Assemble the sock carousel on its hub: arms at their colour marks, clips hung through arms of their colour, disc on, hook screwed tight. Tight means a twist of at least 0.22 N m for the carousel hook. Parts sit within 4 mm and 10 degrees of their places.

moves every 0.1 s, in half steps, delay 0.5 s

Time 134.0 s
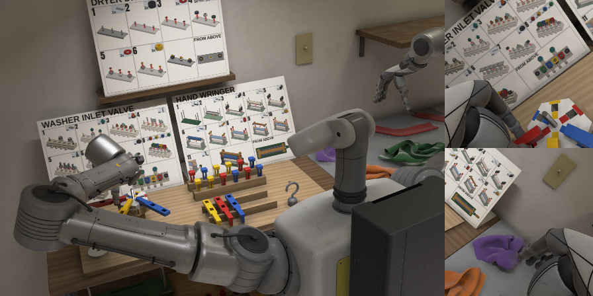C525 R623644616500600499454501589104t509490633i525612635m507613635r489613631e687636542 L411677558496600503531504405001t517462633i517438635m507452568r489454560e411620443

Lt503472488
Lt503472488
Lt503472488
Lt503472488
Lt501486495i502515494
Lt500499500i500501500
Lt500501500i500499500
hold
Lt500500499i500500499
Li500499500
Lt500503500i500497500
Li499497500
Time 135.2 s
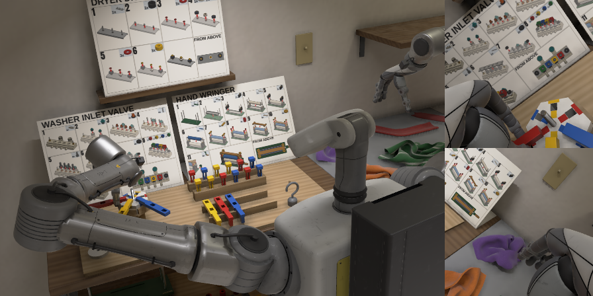C525 R623644616500600499454501589104t509490633i525612635m507613635r489613631e687636542 L411677558496600503531505405002t516463634i517437635m507452568r489454560e411620443

L499484498
L499460498m500502504r500502505
L509434498500504500500i500499500m500503505r500503507
L524414499500512500500m499501507r500502508
L552424498498526501500t500500501r500500506
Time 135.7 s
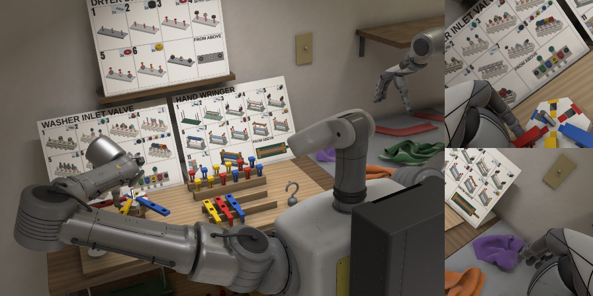C525 R623644616500600499454501589104t509490633i525612635m507613635r489613631e687636542 L411678558496600503531504405007t516466633i517434635m507452568r489454560e411620443

L584458497497542500500m500500503r500500504
L604492500499552498500m500500502e506486511
L609512503499556498500m500500502e503488520
L610522500499556498500m500500502e502494529
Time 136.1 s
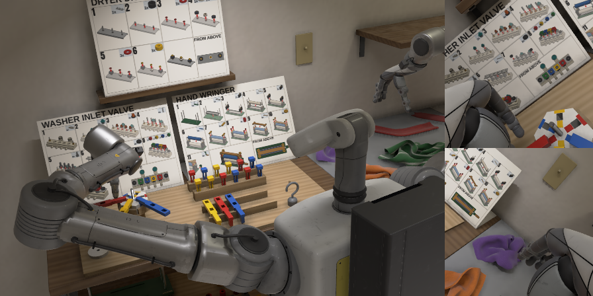C525 R623644616500600499454501589104t509490633i525612635m507613635r489613631e687636542 L412668558496600504529505404008t516467634i516432635m507454572r489457566e412618443

L607528500498556497500m500500502e500496536
L603534498498556497500m500499502
L600536501498554497500
L598540499497554500500m500499502
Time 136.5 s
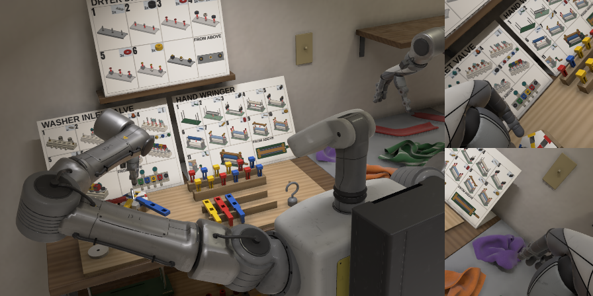C525 R623644616500600499454501589104t509490633i525612635m507613635r489613631e687636542 L430661558497600504498504400008t516467634i517432635m507454577r489457571e414615443

L597542500497554500500
L598542499499552498500e506508572
L602544496498552497500e508510578
L604546497497554500500e511516588
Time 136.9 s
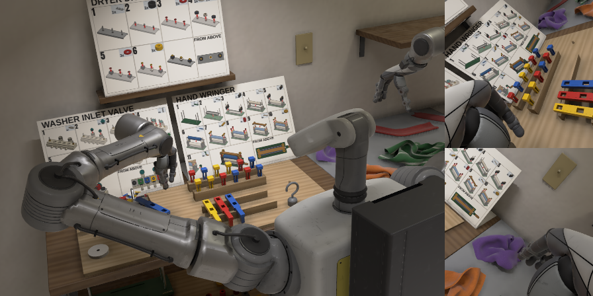C525 R623644616500600499454501589104t509490633i525612635m507613635r489613631e687636542 L453667558499600503458502409008t516467634i517432635m507454579r489457571e414613449

L604546500499554498500e515520597
L592538501499546498500
L571524500499534498500
L544514498499522498500
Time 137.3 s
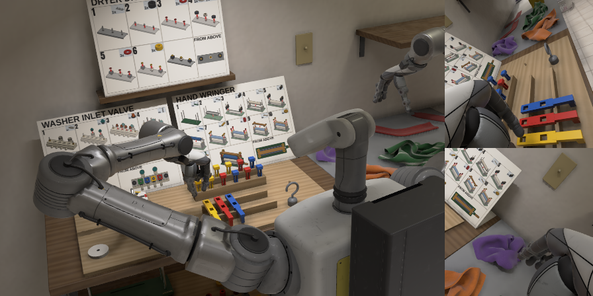C525 R623644616500600499454501589104t509490633i525612635m507613635r489613631e687636542 L474676559499600502427500432009t516467634i517432635m507453580r489457571e414614463

L518504496
hold
hold
hold
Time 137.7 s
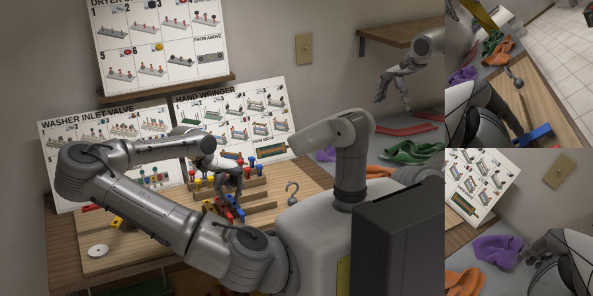C525 R623644616500600499454501589104t509490633i525612635m507613635r489613631e688636542 L495684559499600500407499462009t516467634i517432635m507453581r489457571e418617481

L499518498500502500500
L499534498
L499534498
L499524498
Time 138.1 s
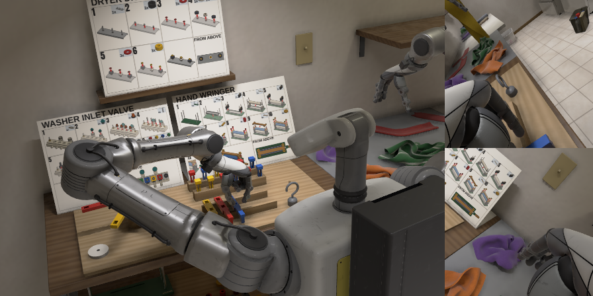C525 R623644616500600499454501589104t509490633i525612635m507613635r489613631e688636542 L499685559499600500405499469009t516467634i517432635m507453581r489457571e419619487

L500518497
L500510497e504500505
L500504497
hold
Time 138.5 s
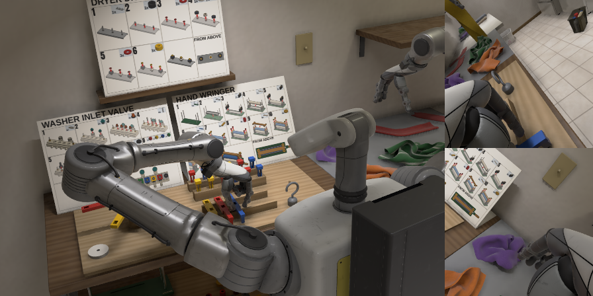C525 R623644616500600499454501589104t509490633i525612635m507613635r489613631e688636542 L499690559499600500405499470009t516467634i517432635m507453581r489457571e419621488

hold
Lt501498500i500501500
Lt501495500i500504500
Lt501495500
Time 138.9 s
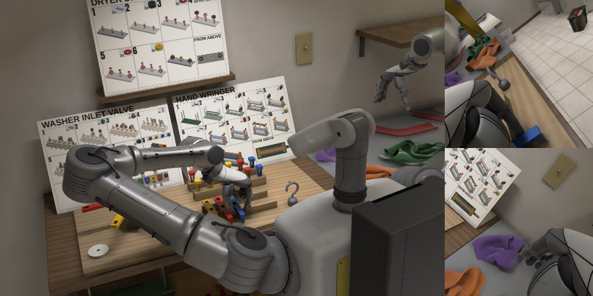C525 R623644616500600499454501589104t509490633i525612635m507613635r489613631e688636542 L499693559499600500405499470009t516467634i517432635m507453581r489457571e419623489

Lt501495500i500504500
Lt500499500i500501500
Lt501489496i502511496m500500498r500500499
Lt502478491i504522491m500500496r500500497
Lt503470486i505529486
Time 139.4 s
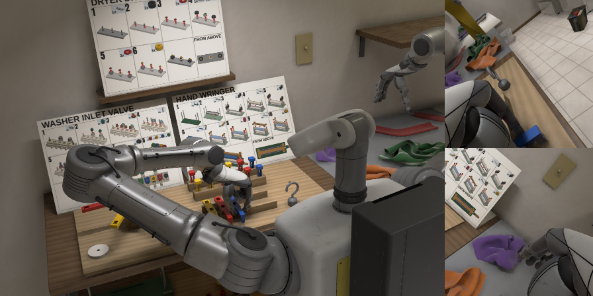C525 R623644616500600499454501589104t509490633i525612635m507613635r489613631e687636542 L499694559499600500405499469004t516464634i517434635m507453581r489457571e419622489

L500494497t503471487i505528487m500500497r500500497
L499474498t503472488m500500497r500500497
L493450501t503472488m500500497r500500497
L467434503502494499500t503472487m500500497r500499497
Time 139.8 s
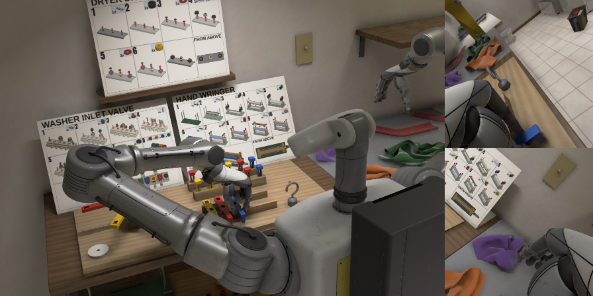C525 R623644616500600499454501589104t509490633i525612635m507613635r489613631e687636542 L499694559499600500405499469001t517462634i517436635m507453579r489457570e419622489

L437432504502488499500t503472487m500500497r500499497e489480453
L414438507500484500500t503472487m500500497r500499497e486486450
L403444510501484502500t503472488m500500497r500499497e486496453
L397450512502484499500t503473488i504529486m500500497e485502456
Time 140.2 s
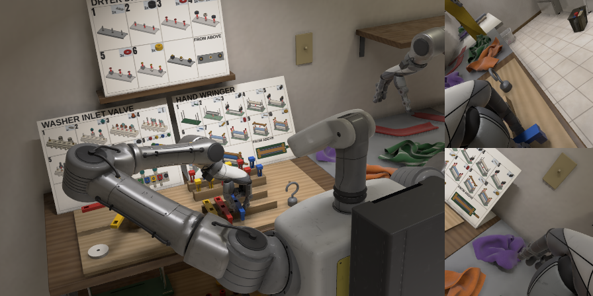C525 R623644616500600499454501589104t509490633i525612635m507613635r489613631e687636542 L499690559499600500405499469000t517460634i518436635m507453575r489457566e419622488

L392452511502482499500t503472488m500499498r500499499
L393456510501482502500t503472487m500499498r500498499
L396460510501482502500t503472487
L394462514501482502500t503472487
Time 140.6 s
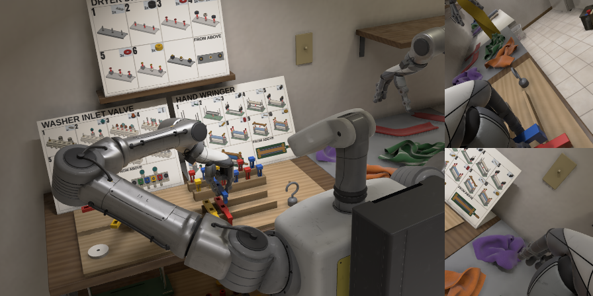C525 R623644616500600499454501589104t509490633i525612635m507613635r489613631e687636542 L485676561500600501408500461000t517460634i518436635m507453571r489455562e417618479

L393466516501482502500t503472488e500498490
L393470513501482502500t504472488e501498494
L395472512501480502500t504472488e499502498
L393480513501480502500t504472487e498506504
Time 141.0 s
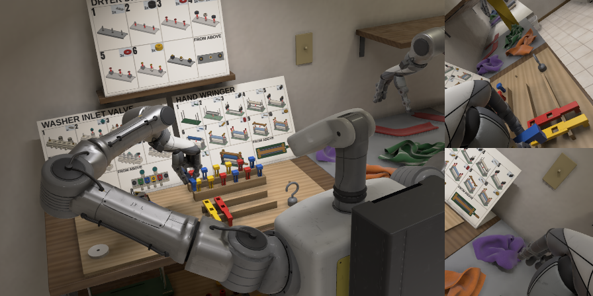C525 R623644616500600499454501589104t509490633i525612635m507613635r489613631e688636542 L462667564500600503414502449000t517460634i518436635m507452568r489453560e413619469

L394492514503480500500t504472487e497510510
L403526510501482502500t504472487e495520509
L418556503502486503500t504472488e491524505
L450564501t504472488
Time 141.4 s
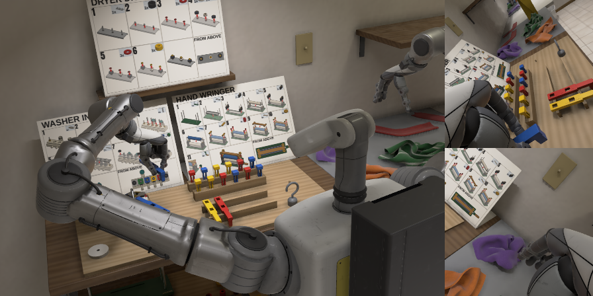C525 R623644616500600499454501589104t509490633i525612635m507613635r489613631e688636542 L439660568500600504421503438000t517460634i518436635m507452568r489453560e413619465

L482552499t504472488
L498530497t504472487
Lt504472487
Lt504472487
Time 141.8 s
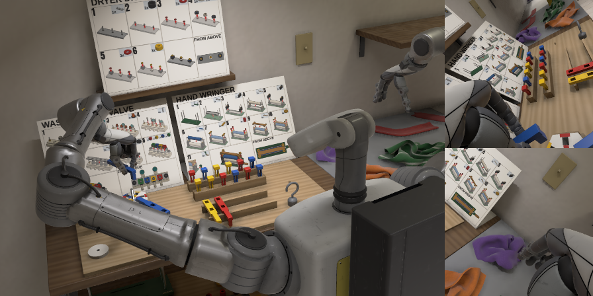C525 R623644616500600499454501589104t509490633i525612635m507613635r489613631e688636542 L418662570500600505430504428000t517460634i518436635m507452568r489453560e412622466

Lt504472488
L500500497500498500500t504473488
L499502496502494499500t504473488
L497502492502492499500t504472488
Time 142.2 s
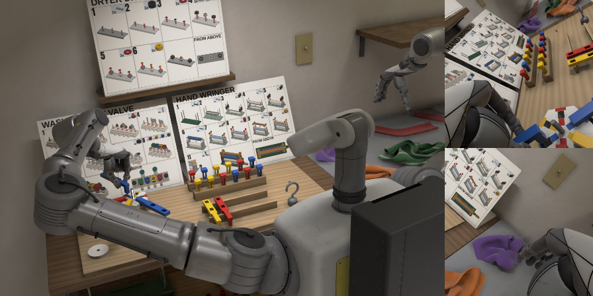C525 R623644616500600499454501589104t509490633i525612635m507613635r489613631e688636542 L413671571499600505432504427000t517460634i518436635m507452568r489453560e410626465

L497506492502494499500
L499508496
L499510498
L499510498
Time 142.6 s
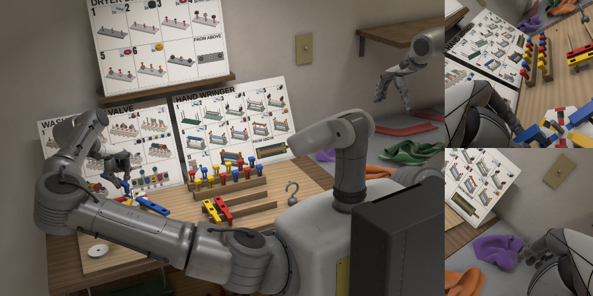C525 R623644616500600499454501589104t509490633i525612635m507613635r489613631e688636542 L414671571499600505433504426000t517460634i518436635m507452568r489453560e410626465

L499510498
L500510497
L500510497
L499510498
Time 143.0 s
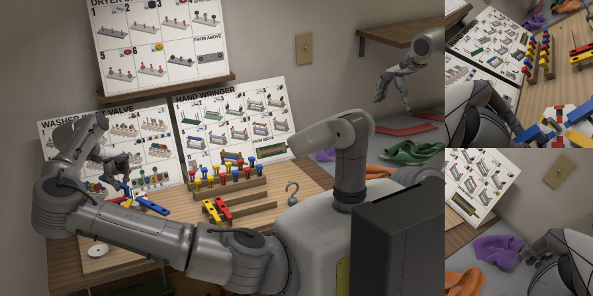C525 R623644616500600499454501589104t509490633i525612635m507613635r489613631e688636542 L413673570500600506435505424000t517460634i518436635m507452568r489453560e410626463

L499510498
L499510498
L500498497
L499494498
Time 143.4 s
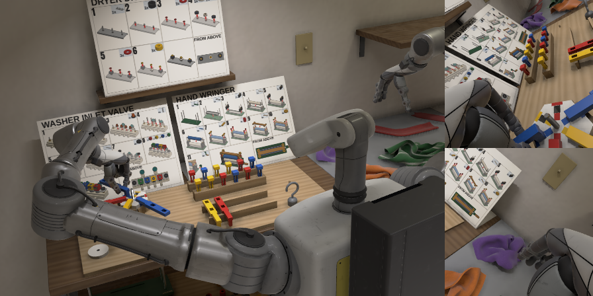C525 R623644616500600499454501589104t509490633i525612635m507613635r489613631e688636542 L413675570500600506435505424000t517460634i518436635m507452568r489453560e409627463

hold
hold
hold
hold
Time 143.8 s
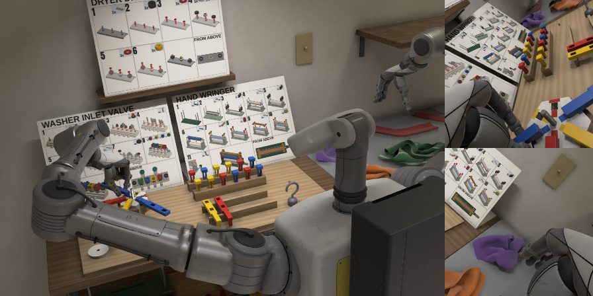C525 R623644616500600499454501589104t509490633i525612635m507613635r489613631e688636542 L413677570500600506435505424000t517460634i518436635m507452568r489453560e409628463

hold
L500504497
L499508496
L499508496
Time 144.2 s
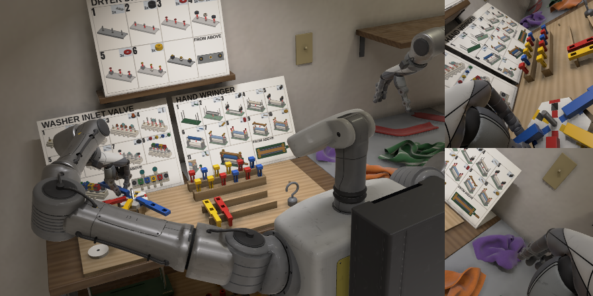C525 R623644616500600499454501589104t509490633i525612635m507613635r489613631e687636542 L413676570500600506435505424000t517460634i518436635m507452568r489453560e409628463

hold
L500502497
hold
hold
hold
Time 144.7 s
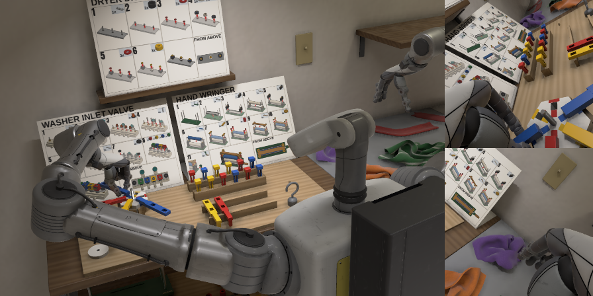C525 R623644616500600499454501589104t509490633i525612635m507613635r489613631e687636542 L413677570500600506435505424000t517460634i518436635m507452568r489453560e409628463

Lt504480492i503521491
Lt501494498i500506498
Lt500501500i499500500
Li499500500
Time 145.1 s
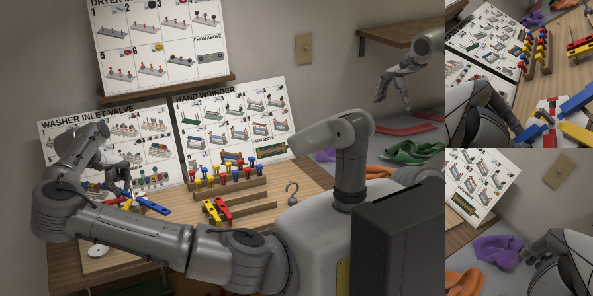C525 R623644616500600499454501589104t509490633i525612635m507613635r489613631e687636542 L413678570500600506435505424000t517460634i518436635m507452568r489453560e409629463

Li500499500
Lt500500499
Lt499503500i500498500
Li500498500
hold
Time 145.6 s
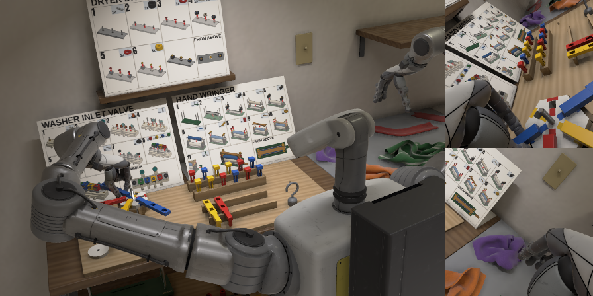C525 R623644616500600499454501589104t509490633i525612635m507613635r489613631e687636542 L413678570500600506435505424002t517461634i518435635m507452568r489453560e409629463

Lt500503500m500501505r500502505
L500492497i499500500m500501506r500503507
L502470496m500501506r500503507
L505444493r500501506
L522420493500504500500m500500502
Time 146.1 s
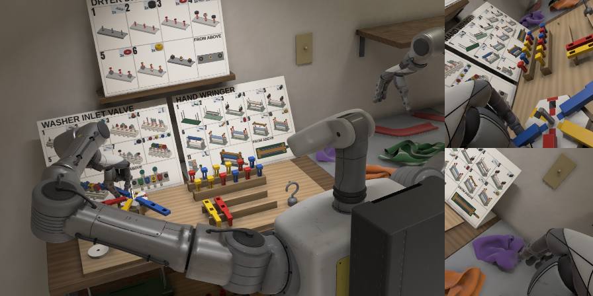C525 R623644616500600499454501589104t509490633i525612635m507613635r489613631e687636542 L413678570500600506435505424007t516465634i518432636m507452568r489453560e409629463

L543416489500510500500m499500502e512468506
L573446486498516501500m499500502r500500501e511472501
L598484482497520500500m500500502e506484501
L605512481497522500500m500500502e502494503
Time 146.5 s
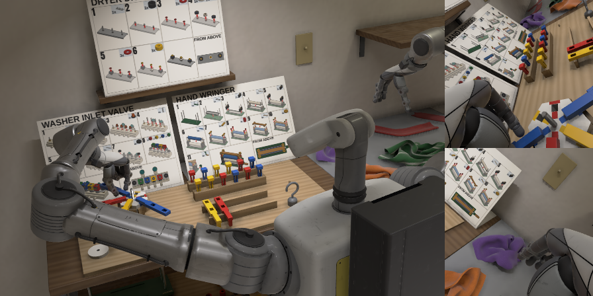C525 R623644616500600499454501589104t509490633i525612635m507613635r489613631e688636542 L413674569500600506435505424009t516467634i517431636m507453574r489456568e409628463

L604526484497522500500m500500502e500502510
L604534484497522500500m500500502e501502517
L604538484497522500500m500500502e502502522
L605544481497522500500e503504526
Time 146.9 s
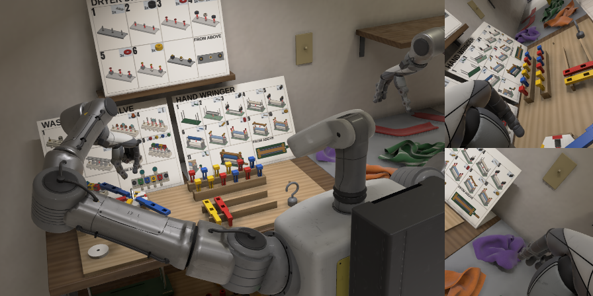C525 R623644616500600499454501589104t509490633i525612635m507613635r489613631e687636542 L425661567500600506429504430009t516467634i517432636m507453576r489456571e411622462

L606548480497522500500e503506530
L601548479499522498500e504506535
L598550479499522498500e507506541
L596552480497520500500
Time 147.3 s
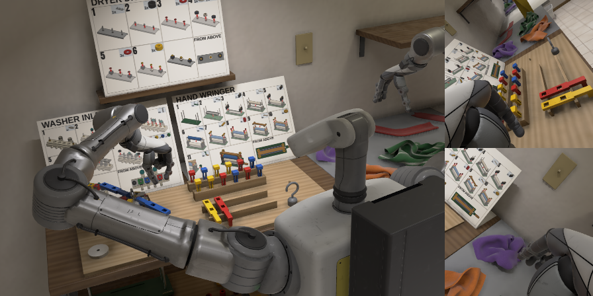C525 R623644616500600499454501589104t509490633i525612635m507613635r489613631e687636542 L447667564499600504418502442008t516467634i517432636m507454579r489456571e411621463

L595548481497520500500
L579534487499516498500
L554520491499510498500
L526510495
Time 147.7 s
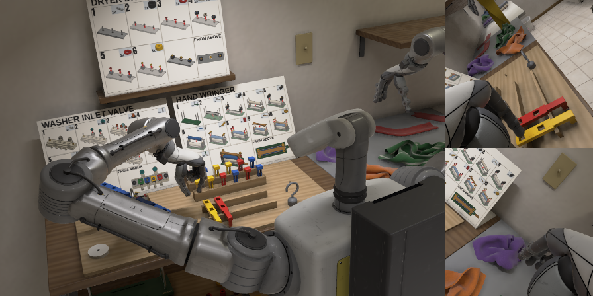C525 R623644616500600499454501589104t509490633i525612635m507613635r489613631e687636542 L469677560499600502410500456008t516467634i517432636m507454580r489456571e412621468

L506502495502502499500
hold
hold
L500512497
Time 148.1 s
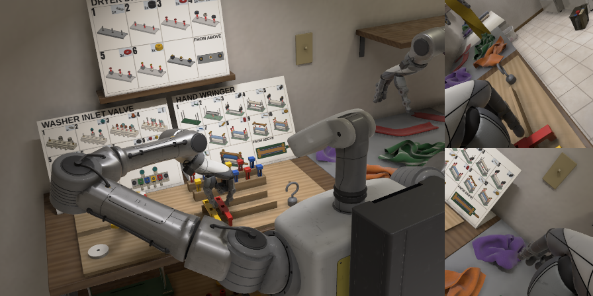C525 R623644616500600499454501589104t509490633i525612635m507613635r489613631e687636542 L488686557499600500405499468008t516467634i517432636m507454580r489456571e415623478

L501524494500502500500e501506507
L501524494
L501518494
L501514494
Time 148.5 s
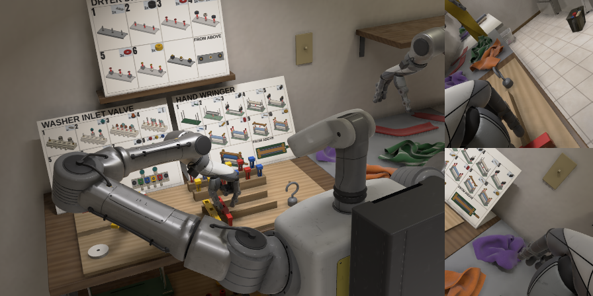C525 R623644616500600499454501589104t509490633i525612635m507613635r489613631e687636542 L490686556499600501405499470008t516467634i517432636m507454580r489456571e415623480

L499510496
hold
L499500498
Li500502500
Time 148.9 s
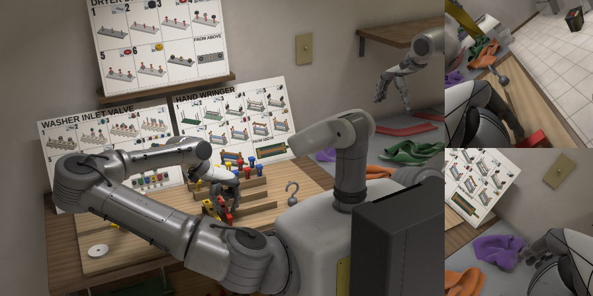C525 R623644616500600499454501589104t509490633i525612635m507613635r489613631e687636542 L490691556499600500404499471008t516467634i517432636m507454580r489456571e415624481

Lt500497501i500505500
Li500505500
Lt501496500i501506500
Lt501494500i501506500
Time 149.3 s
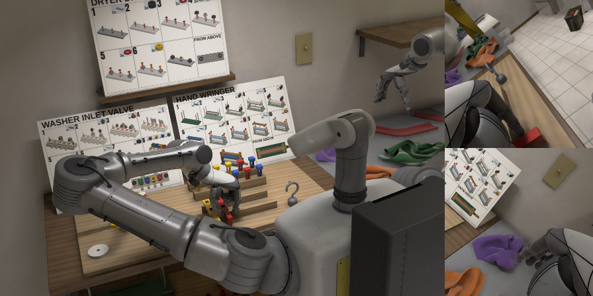C525 R623644616500600499454501589104t509490633i525612635m507613635r489613631e687636542 L490693556499600500404499471008t516467634i517432636m507454580r489456571e415625481

Lt501494498i501506498
Lt502482494i503517493m500499498r500500498
Lt503472488i505527487m500500496r500500497
Lt503469486i505529485r500500497
Lt503469487i505530485m500500497r500500497
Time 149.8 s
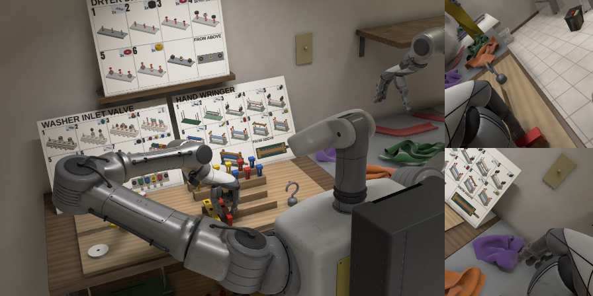C525 R623644616500600499454501589104t509490633i525612635m507613635r489613631e687636542 L490693556499600500404499471004t516465635i517436636m507453580r489456571e415625481

Lt504470487m500500497r500500497
Lt503470487m500500497r500500497
Lt504469487m500500497r500499497
L500494497t504470487m500500497r500499497
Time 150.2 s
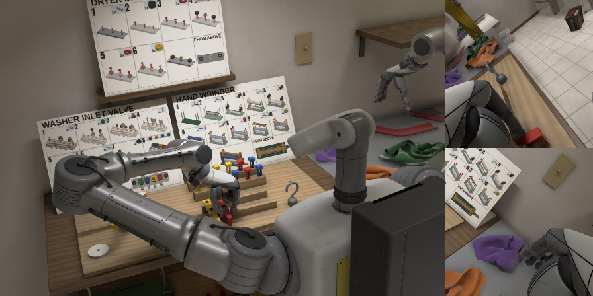C525 R623644616500600499454501589104t509490633i525612635m507613635r489613631e687636542 L490693556499600500404499471001t516463634i518438636m507453578r489456569e415625481

L500474497t504470487m500500497r500499497
L499450498500502500500t504470487m500500497
L488428501500512500500t504470487m500499498r500499498
L472418504500524500500t504470487m500499498e504490502
